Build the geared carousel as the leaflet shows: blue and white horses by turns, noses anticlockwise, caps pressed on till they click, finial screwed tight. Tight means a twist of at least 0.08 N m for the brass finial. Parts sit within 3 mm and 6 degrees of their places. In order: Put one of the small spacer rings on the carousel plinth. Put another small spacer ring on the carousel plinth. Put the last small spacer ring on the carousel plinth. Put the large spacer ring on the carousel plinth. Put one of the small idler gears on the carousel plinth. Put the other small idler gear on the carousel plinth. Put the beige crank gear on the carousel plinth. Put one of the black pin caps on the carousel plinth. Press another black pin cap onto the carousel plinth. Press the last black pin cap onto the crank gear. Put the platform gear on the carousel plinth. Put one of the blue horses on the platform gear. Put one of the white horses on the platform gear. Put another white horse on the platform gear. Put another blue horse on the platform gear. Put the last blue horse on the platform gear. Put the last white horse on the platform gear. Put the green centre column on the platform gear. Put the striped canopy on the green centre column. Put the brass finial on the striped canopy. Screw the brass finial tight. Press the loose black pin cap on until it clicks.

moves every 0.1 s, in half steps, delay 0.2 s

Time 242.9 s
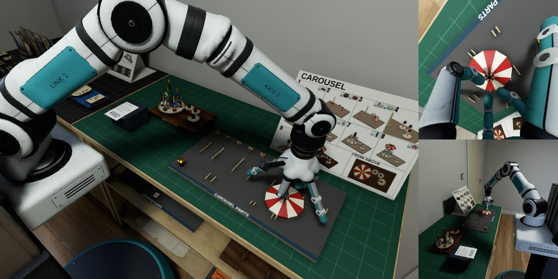C539 R557637364500600501568500574031t500476633i613464629m514520633r486519633l387464629e470522359

hold
hold
R495496503
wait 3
R496514499
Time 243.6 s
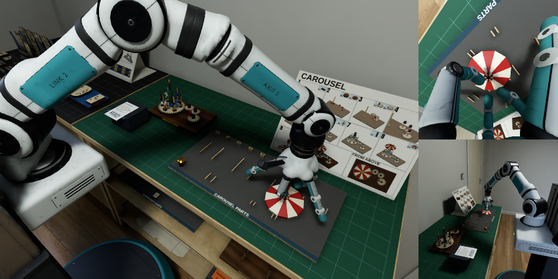C539 R557637364500600500568500574031t500476633i613464629m514520633r486519633l387464629e470522360

R496528501
R496534501
R498532502
R496526499
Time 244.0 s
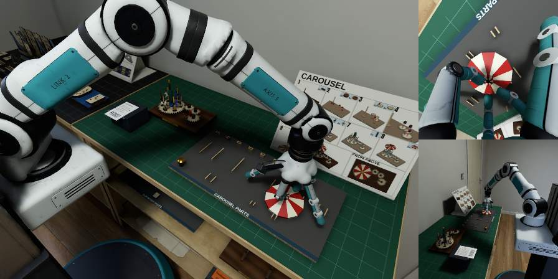C539 R557642364500600501568500574031t500476633i613464629m514520633r486519633l387464629e471523360

R498518500
hold
hold
Rt500502500m499498500r501498500
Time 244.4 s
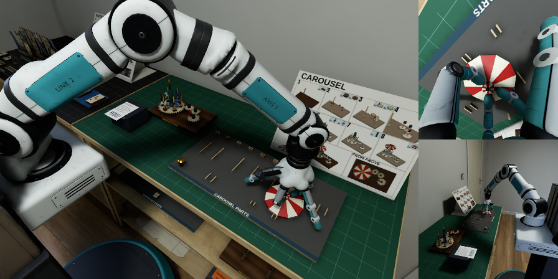C539 R557647364500600501568500574031t500476633i613464629m514520633r486519633l387464629e473526360

R496498499t500505500m497495500r503496500
Rr503496500
Rt500505500m497495500r503496500
Rt500504500m496495500r503495500
